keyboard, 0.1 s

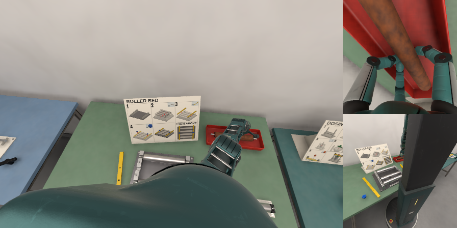R 395 834 411, 2 99 16, -92 8 -39, 23, tips 0 -7 149, 38 22 153, -6 4 148. Base. Camera 861, 0 83 56, 100 0 0

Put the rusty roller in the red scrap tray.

> s1 x13 thumb 0 -4 1 index 9 5 2 middle -5 2 2
